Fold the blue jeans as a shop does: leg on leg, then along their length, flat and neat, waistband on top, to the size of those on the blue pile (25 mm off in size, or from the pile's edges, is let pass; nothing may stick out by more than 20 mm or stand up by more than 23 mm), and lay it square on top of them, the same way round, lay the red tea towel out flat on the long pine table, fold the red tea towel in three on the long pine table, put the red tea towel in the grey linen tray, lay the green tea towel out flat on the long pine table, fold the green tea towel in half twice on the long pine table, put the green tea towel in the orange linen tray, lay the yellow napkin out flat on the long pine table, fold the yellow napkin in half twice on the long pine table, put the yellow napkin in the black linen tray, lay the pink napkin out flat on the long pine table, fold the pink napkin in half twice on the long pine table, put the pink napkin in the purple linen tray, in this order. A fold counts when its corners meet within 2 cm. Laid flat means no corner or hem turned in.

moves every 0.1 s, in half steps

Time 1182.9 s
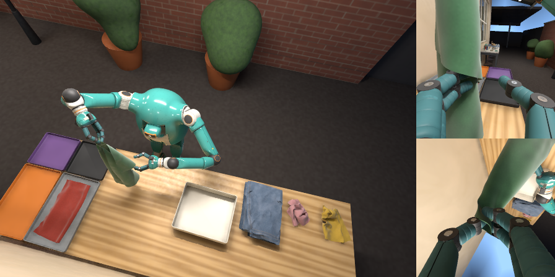C561 R385747381548561436538551577000t500496646i512502647m488502646e327769456 L409830390400503506506500600040t500529646i512472647m488472647e533856408

R496502499516488483500 L528492489500504500500
R498502499516488483500 L528492489500504500500
R499500498516490483500 L528492487500504500500
R498500499517490485500 L525492485500504500500
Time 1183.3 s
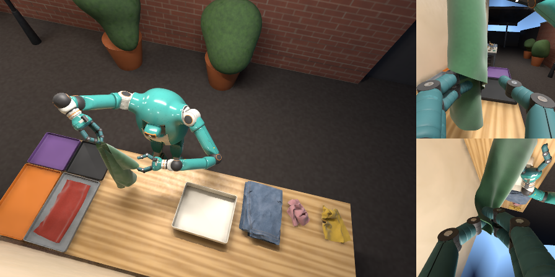C561 R385748381560561449536536586000t500496646i512502647m488502646e329771452 L415829388400503509509500600040t500529646i512472647m488472647e535858410

R498500499516488483500 L527490485500504500500
R498500499516488483500 L528486482500504500500
R500502498516488483500 L528486480500504500500
R500502498516490483500 L526486479500504500500
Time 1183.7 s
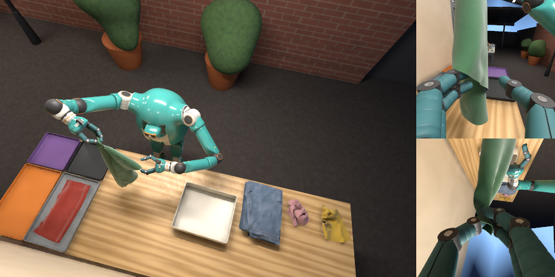C561 R385748381572559462532521593000t500496646i512502647m488502647e332772448 L421826384401503512512500599040t500529646i512472647m488472647e536858411

R500502498515490486500 L522486482500504500500
R499500498512492489500 L519486487500504500500
R500500500508494492500 L514490490
R500502500507496494500 L508494492
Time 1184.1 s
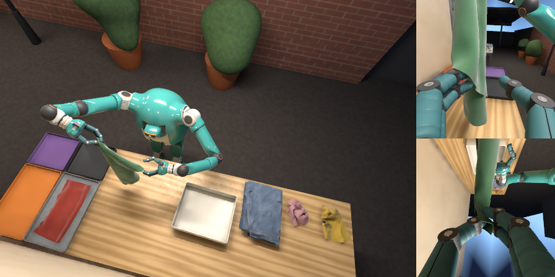C561 R385748381579555472527510596000t500496646i512502647m488502647e334773445 L425823381401503514514500599040t500529646i512472647m488472647e536858411

R500500500
hold
L500498500
hold
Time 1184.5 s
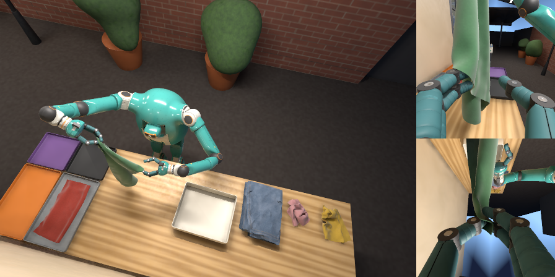C561 R385748381579555474527508596000t500496646i512502647m488502647e335773445 L425823380401503514514500599040t500529646i512472647m488472647e536857411

hold
hold
hold
hold
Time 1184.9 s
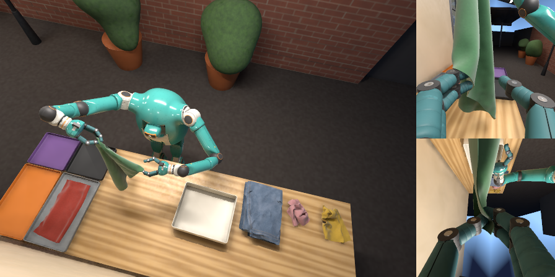C561 R385748381579555474527508596000t500496646i512502647m488502647e335773445 L425823380401503514514500599040t500529646i512472647m488472647e536857411

hold
hold
hold
hold
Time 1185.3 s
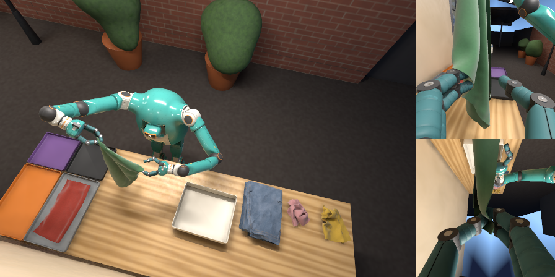C561 R385748381579555474527508596000t500496646i512502647m488502647e335773445 L425823380401503514514500599040t500529646i512472647m488472647e536857411

hold
hold
hold
hold
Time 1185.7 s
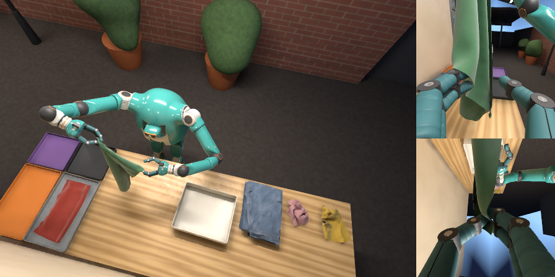C561 R385748381579555474527508596000t500496646i512502647m488502647e335773445 L425823380401503514514500599040t500529646i512472647m488472647e536857411

hold
hold
hold
hold
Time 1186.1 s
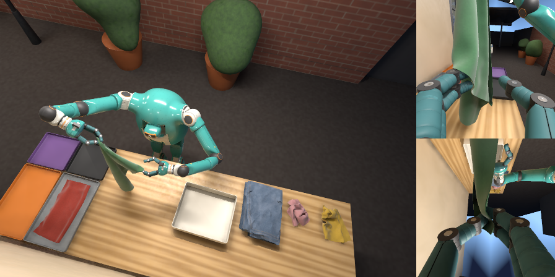C561 R385748381579555473527508596000t500496646i512502647m488502647e335773445 L425823380401503514514500599040t500529646i512472647m488472647e536857411

hold
hold
hold
hold
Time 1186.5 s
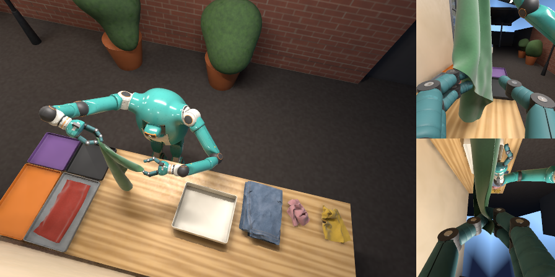C561 R385748381579555473527508596000t500496646i512502647m488502647e334773445 L425823380401503514514500599040t500529646i512472647m488472647e536857411

hold
hold
hold
hold
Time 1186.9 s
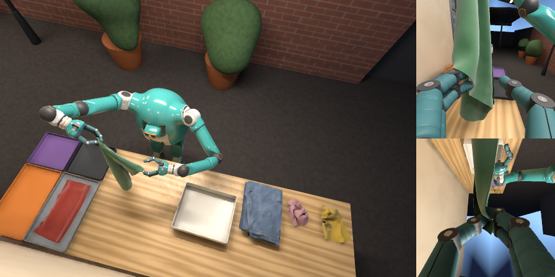C561 R385748381579555474527508596000t500496646i512502647m488502647e334773445 L425823380401503514514500599040t500529646i512472647m488472647e536857411

hold
hold
hold
hold
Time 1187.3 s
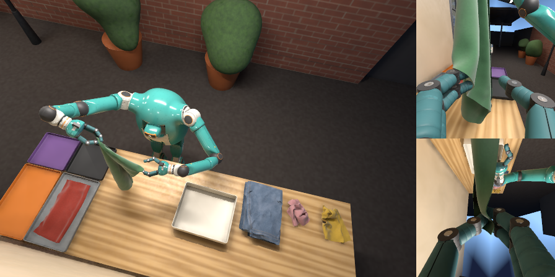C561 R385748381579555473527508596000t500496646i512502647m488502647e335773445 L425823380401503514514500599040t500529646i512472647m488472647e536857411

hold
hold
hold
hold
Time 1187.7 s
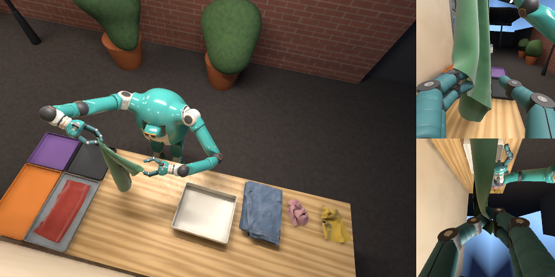C561 R385748381579555473527508596000t500496646i512502647m488502647e335773445 L425823380401503514514500599040t500529646i512472647m488472647e536857411

hold
hold
hold
hold
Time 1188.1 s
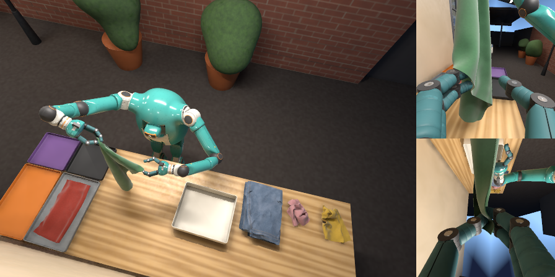C561 R385748381579555474527508596000t500496646i512502647m488502647e335773445 L425823380401503514514500599040t500529646i512472647m488472647e536857411

hold
hold
hold
hold
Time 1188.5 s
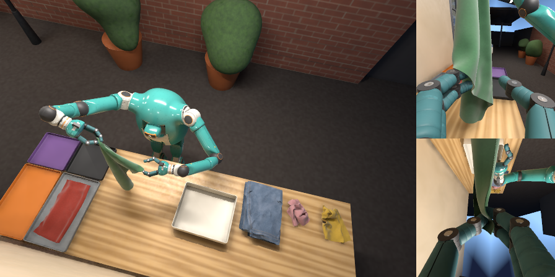C561 R385748381579555474527508596000t500496646i512502647m488502647e335773445 L425823380401503514514500599040t500529646i512472647m488472647e536857411

hold
hold
hold
hold
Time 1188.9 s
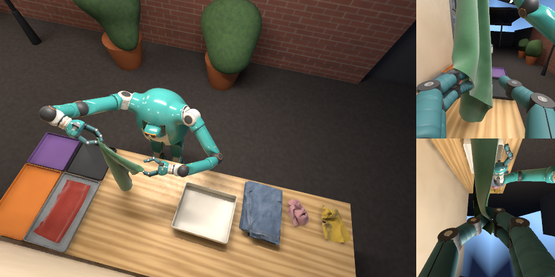C561 R385748381579555474527508596000t500496646i512502647m488502647e335773445 L425823380401503514514500599040t500529646i512472647m488472647e536857411

hold
hold
hold
hold
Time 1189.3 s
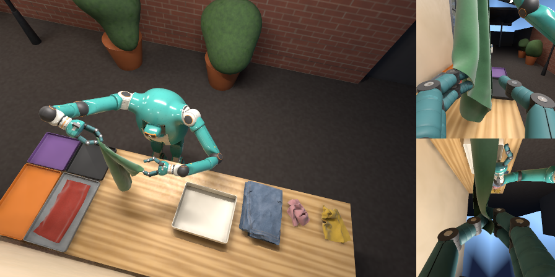C561 R385748381579555473527508596000t500496646i512502647m488502647e335773445 L425823380401503514514500599040t500529646i512472647m488472647e536857411

hold
hold
hold
hold
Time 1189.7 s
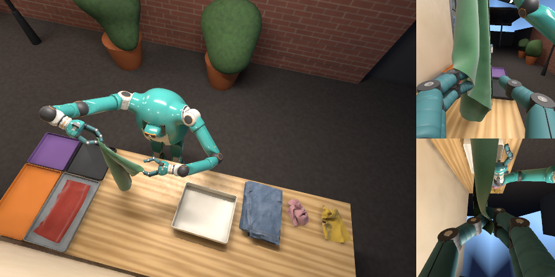C561 R385748381579555473527508596000t500496646i512502647m488502647e335773445 L425823380401503514514500599040t500529646i512472647m488472647e536857411

hold
hold
hold
hold
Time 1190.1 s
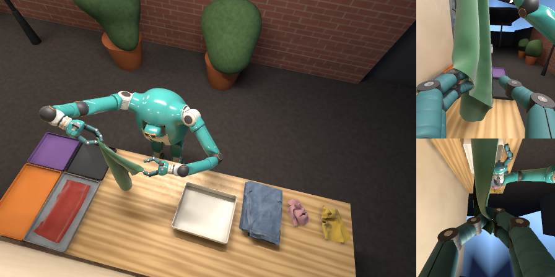C561 R385748381579555474527508596000t500496646i512502647m488502647e335773445 L425823380401503514514500599040t500529646i512472647m488472647e536857411

hold
hold
hold
hold
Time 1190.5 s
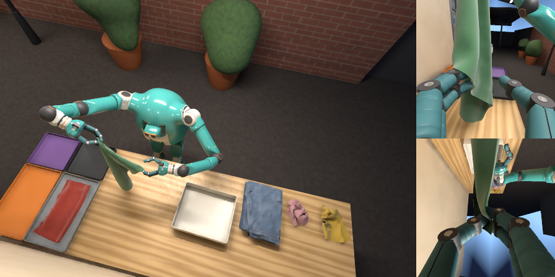C561 R385748381579555474527508596000t500496646i512502647m488502647e335773445 L425823380401503514514500599040t500529646i512472647m488472647e536857411

hold
hold
hold
hold
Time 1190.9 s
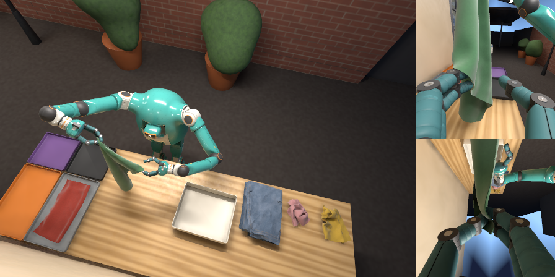C561 R385748381579555474527508596000t500496646i512502647m488502647e335773445 L425823380401503514514500599040t500529646i512472647m488472647e536857411

hold
hold
hold
hold
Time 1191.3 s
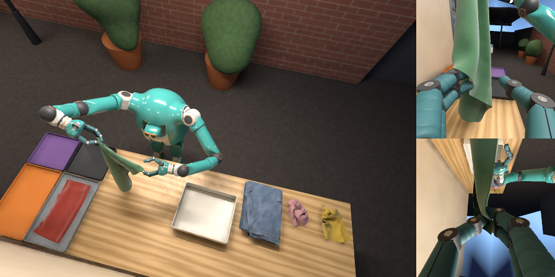C561 R385748381579555474527508596000t500496646i512502647m488502647e335773445 L425823380401503514514500599040t500529646i512472647m488472647e536857411

hold
hold
hold
hold
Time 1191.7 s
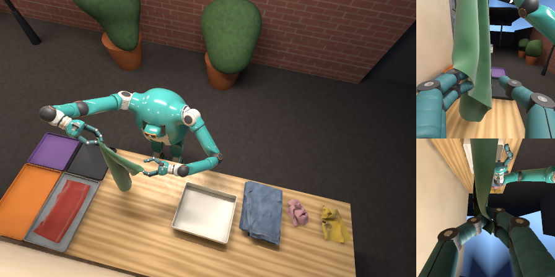C561 R385748381579555474527508596000t500496646i512502647m488502647e335773445 L425823380401503514514500599040t500529646i512472647m488472647e536857411

hold
hold
hold
hold
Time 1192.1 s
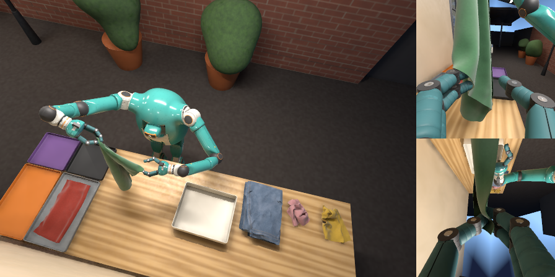C561 R385748381579555474527508596000t500496646i512502647m488502647e335773445 L425823380401503514514500599040t500529646i512472647m488472647e536857411

hold
hold
hold
hold
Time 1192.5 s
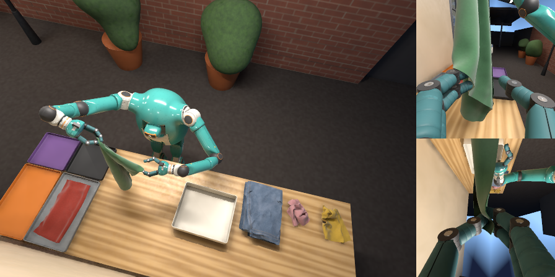C561 R385748381579555474527508596000t500496646i512502647m488502647e335773445 L425823380401503514514500599040t500529646i512472647m488472647e536857411

hold
hold
hold
hold
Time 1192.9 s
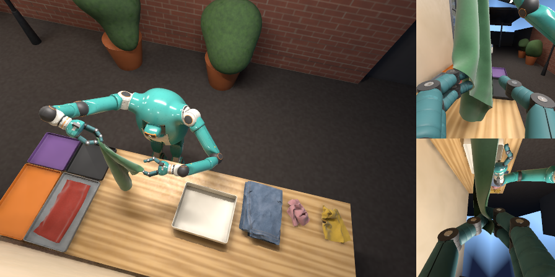C561 R385748381579555474527508596000t500496646i512502647m488502647e335773445 L425823380401503514514500599040t500529646i512472647m488472647e536857411

hold
hold
hold
hold
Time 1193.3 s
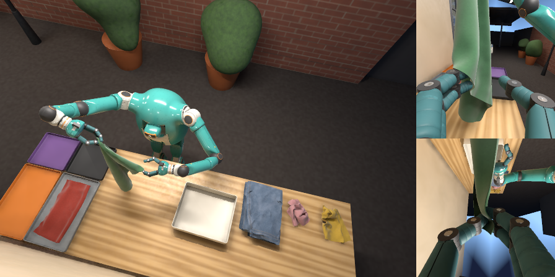C561 R385748381579555474527508596000t500496646i512502647m488502647e335773445 L425823380401503514514500599040t500529646i512472647m488472647e536857411

hold
hold
L500500500500502502500
hold
L500502500501500506500
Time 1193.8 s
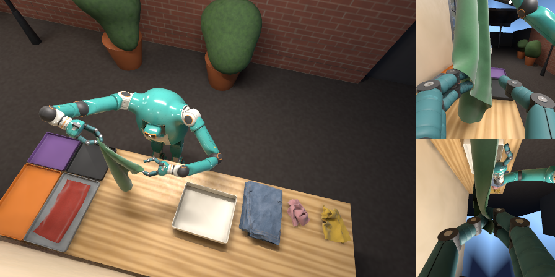C561 R385748381579555474527508596000t500496646i512502647m488502647e335773445 L425823380401502515515500599040t500529646i512472647m488472647e536858411

L498502501502500508500
L498502500501502510500
L498500500501502510500
L498500501503502512500
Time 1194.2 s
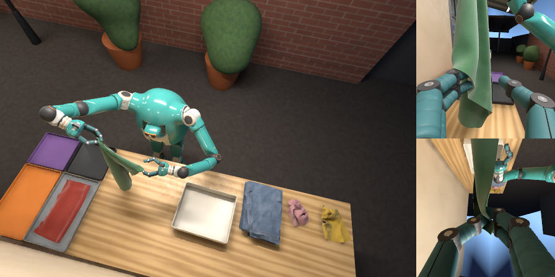C561 R385748381579555474527508596000t500496646i512502647m488502647e335773445 L425823380401495516516500599040t500529646i512472647m488472647e533863412

L498500501503502512500
L498502500503502512500
L498502499501502512500
L498500499501502512500
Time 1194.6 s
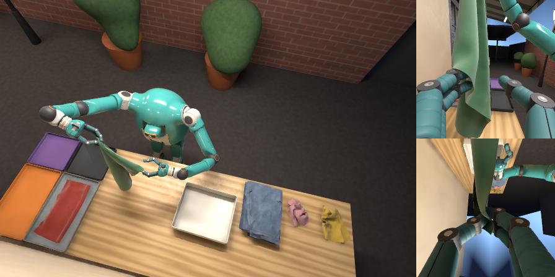C561 R385748381579555473527508596000t500496646i512502647m488502647e335773445 L425823380402486517517500599040t500529646i512472647m488472647e530868414

L498500500503502512500
L498500501503502512500
L498500500501502512500
L500500500501502510500
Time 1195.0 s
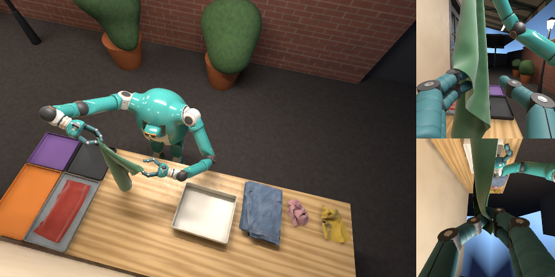C561 R385748381579555473527508596000t500496646i512502647m488502647e335773445 L424823380404477518519500598040t500529646i512472647m488472647e526873416

L500500500502502508500
L498500501502500506500
L496500501501500504500
L498500501
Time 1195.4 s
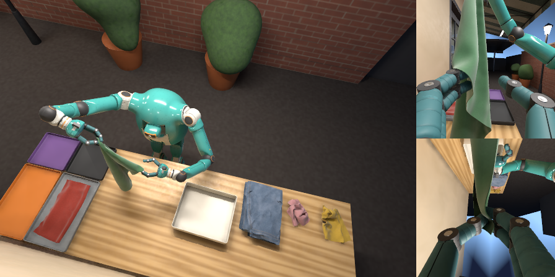C561 R385748381579555473527508596000t500496646i512502647m488502647e335773445 L424823380406473519519500598040t500529646i512472647m488472647e524876417

hold
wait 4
Lt500495500i500505500m500505500
hold
Lt500495500i500505500m500505500
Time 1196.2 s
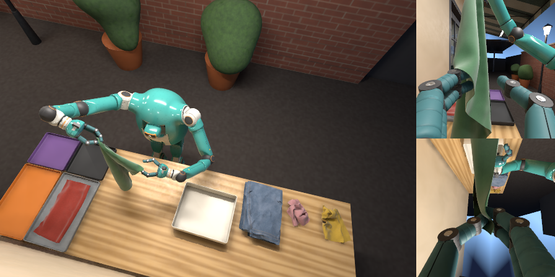C561 R385748381579555474527508596000t500496646i512502647m488502647e335773445 L424823380406473519519500598033t500525646i512475647m488475647e523876417

Lt500495500i500505500m500505500
Lt500495500i500505500m500505500
Lt500495500i500505500m500505500
Lt500495500i500505500m500505500
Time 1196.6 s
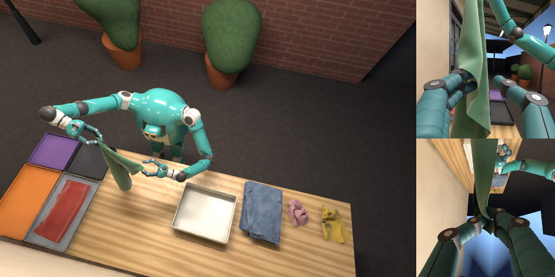C561 R385748381579555474527508596000t500496646i512502647m488502647e335773445 L424823380406473519519500598022t500520645i512481647m488481646e523876417

Lt500495500i500505500m500505500
Lt500495500i500505500m500505500
Lt500495500i500505500m500505500
Lt500495500i500505500m500505500
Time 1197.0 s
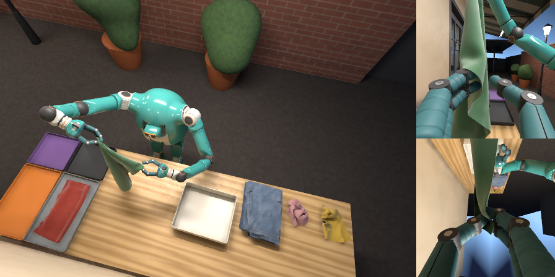C561 R385748381579555474527508596000t500496646i512502647m488502647e335773445 L424823380406473519519500598011t500514645i512486647m488486647e523876417

Lt500495500i500505500m500505500
Lt500495500i500505500m500505500
Lt500495500i500505500m500505500
Lt500495500i500505500m500505500
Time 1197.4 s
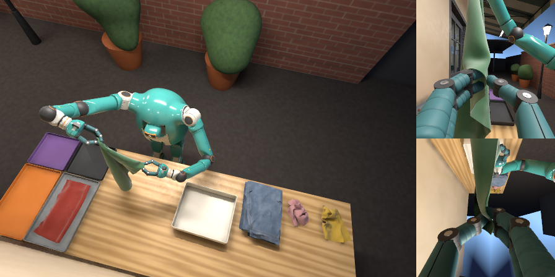C561 R385748381579555474527508596000t500496646i512502647m488502647e335773445 L424823380406473519519500598000t500509646i512491647m488491647e523876417

Lt500494500i500506500m500506500
Lt500497499i500507499m500507499
Lt500498499i500508499m500508499
Lt500486493i500511495m500510495
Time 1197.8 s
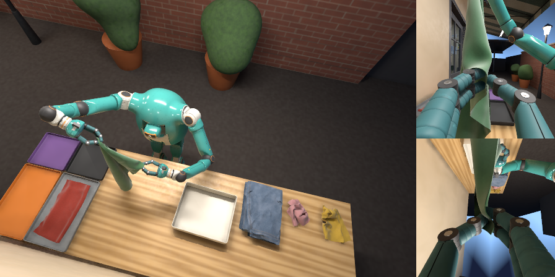C561 R385748381579555474527508596000t500496646i512502647m488502647e335773445 L424823380406473519519500598000t500510647i512493649m488494648e523876417

Lt500476487i500518490m500517491
Lt500468481i500523486m500522487
hold
hold
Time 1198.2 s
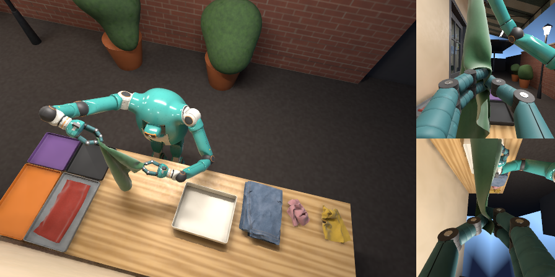C561 R385748381579555474527508596000t500496646i512502647m488502647e335773445 L424823380406473519519500598000t500505646i512497646m488496647e523876417

Li500520489
hold
hold
hold
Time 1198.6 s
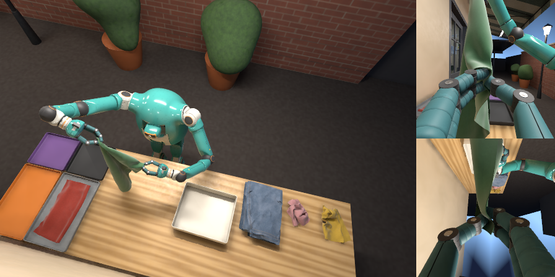C561 R385748381579555474527508596000t500496646i512502647m488502647e335773445 L424823380406473519519500598000t500505645i512497646m488496647e523876417

hold
hold
hold
hold
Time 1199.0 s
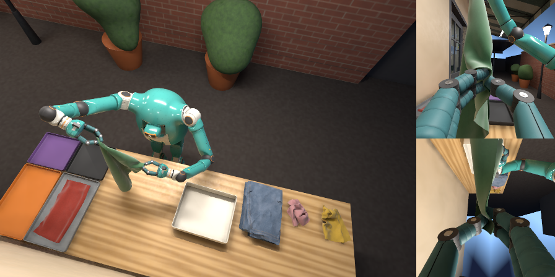C561 R385748381579555474527508596000t500496646i512502647m488502647e335773445 L424823380406473519519500598000t500505645i512497646m488496647e523876417

hold
hold
hold
hold
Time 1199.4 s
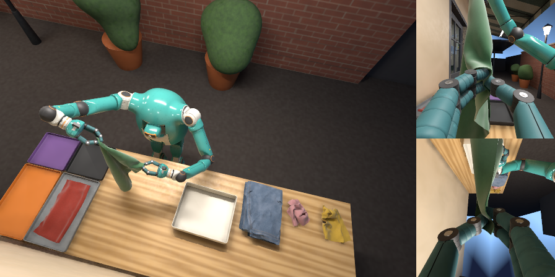C561 R385748381579555474527508596000t500496646i512502647m488502647e335773445 L424823380406473519519500598000t500505645i512497646m488496647e523876417

hold
hold
hold
hold
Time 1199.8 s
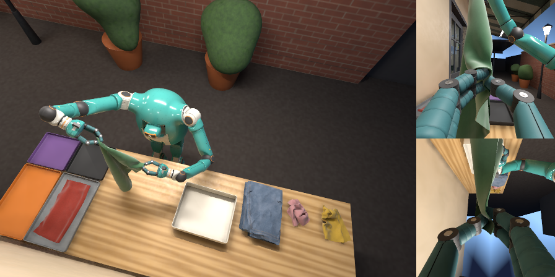C561 R385748381579555474527508596000t500496646i512502647m488502647e335773445 L424823380406473519519500598000t500505645i512497646m488496647e523876417

hold
hold
hold
hold
R498500500 L504494499500500498500
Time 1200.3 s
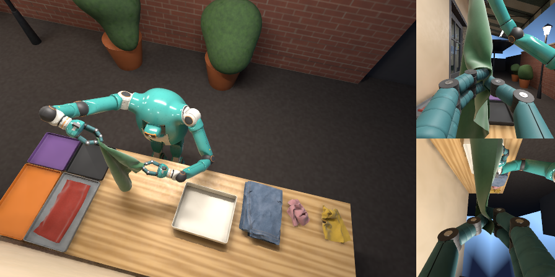C561 R385748381579555474527508596000t500496646i512502647m488502647e335773445 L424823380406473519519500598000t500505645i512497646m488496647e523876417

R494500501 L508486498499500494500
R488502503 L513476495497500488500
R486502503499502502500 L518466491496500485500
R485504504 L528456489497500480500e541428469
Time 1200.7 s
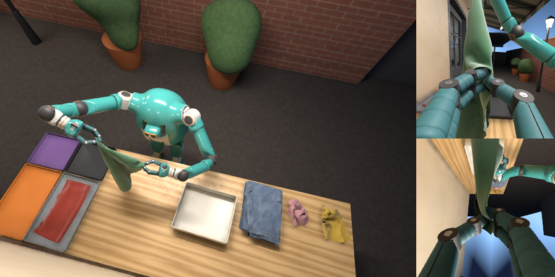C561 R383748382579555472527509596000t500496646i512502647m488502647e333773446 L427817379404482519520501598000t500505645i512497646m488496647e528869413

R483504506499500502500 L534448487496500476500
R483508505499500502500 L530446488495500474500
R483506504499502502500 L524444488494500475500
R478510504499502502500 L521446484495500474500t500474484
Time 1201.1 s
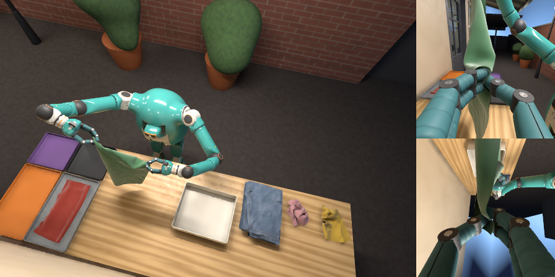C561 R379750383577556471528510595000t500496646i512502647m488502647e331774447 L434805376402501520520501598000t500504645i512497646m488496646e535851406

R479510506499502502500 L519444485495500474500
R481512505499500502500 L517444487493498475500
R481510507499500504500 L518446489492498475500
R483512505 L516448490492498475500
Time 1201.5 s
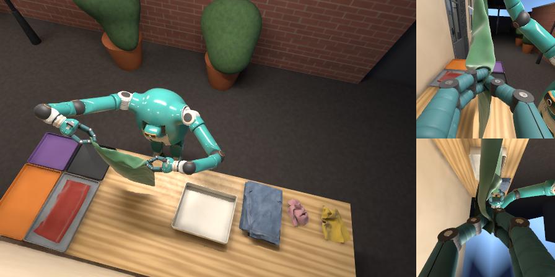C561 R374752384576558470528512595000t500496646i512502647m488502647e327776449 L438794373404521518519501598000t500504645i512497646m488496646e536833402

R482514503500502502500 L514446490490498476500m500520489
R482516501501502502500 L513442488488496478500
R482518503499500504500 L513440488488496478500
R485520504 L512440491488496476500
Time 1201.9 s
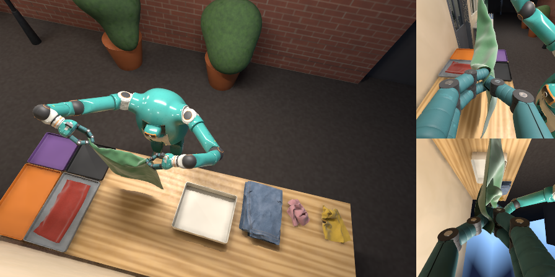C561 R370756384574560470528513595000t500496646i512502647m488502647e325778450 L441782371409538514518506598000t500504645i512497646m488496646e532816399

R485520504500502502500 L508440492488496476500
R485522504501502502500 L506440490490496476500
R485524504 L504444491490496478500
R485524504501500502500 L504448491489496480500
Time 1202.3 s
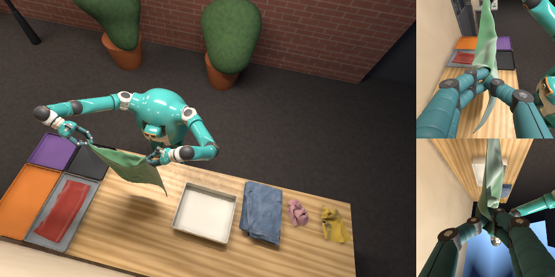C561 R367761385573560469529513595000t500496646i512502647m488502647e320781452 L442770369416554508517511598000t500504645i512497646m488497646e524799397

R489520505501500504500 L504454491492498484500
R495514503 L503466495493498487500
R498510500i500478487 L501480496496498491500
L501490498
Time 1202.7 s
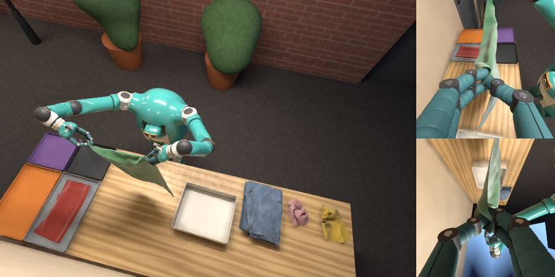C561 R366764386572562469529514595000t500496646i512502647m488502647e318783453 L443764367421561505517513598000t500504645i512497646m488497646e517789398

hold
L500500500
R500500500
hold
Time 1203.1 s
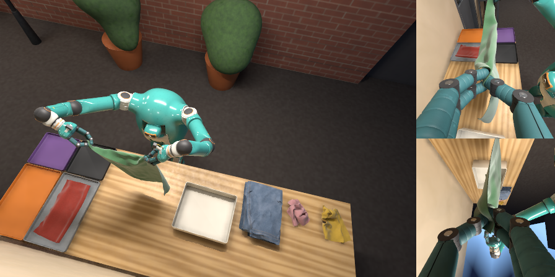C561 R366764385572562469529514595000t500496646i512502647m488502647e318783453 L443763367421561505516514598000t500504645i512497646m488497646e517789398

hold
L500500498
hold
hold
